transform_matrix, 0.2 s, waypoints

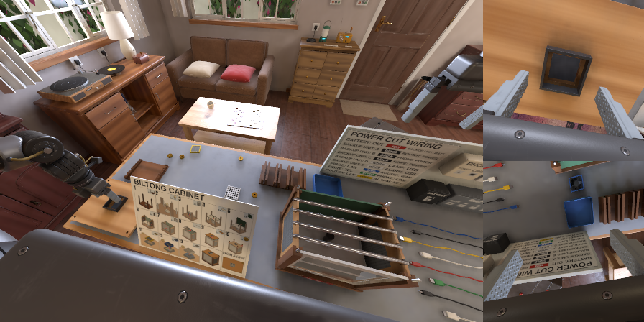R 520 -360 1233, 0 0 -100, 0 100 0, 110. L 314 614 859, 0 0 -100, -5 -100 0, 84. Base. Head 12 50. Camera 125 16 1454, 63 13 -77, 21 -98 0
right matrix: -1.000 0.001 0.000 0.520 0.001 1.000 0.000 -0.360 0.000 0.000 -1.000 1.233; gripper: 0.110
left matrix: 0.999 -0.051 0.002 0.314 -0.051 -0.999 -0.005 0.614 0.003 0.005 -1.000 0.859; gripper: 0.084
base: 0.000 0.000 0.000
head: 0.207 0.874

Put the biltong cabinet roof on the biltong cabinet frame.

right matrix: -1.000 0.000 -0.001 0.520 0.000 1.000 0.000 -0.361 0.001 0.000 -1.000 1.233
left matrix: 0.999 -0.050 0.002 0.315 -0.050 -0.999 -0.001 0.614 0.002 0.001 -1.000 0.859
base: 0.000 0.000 -0.001
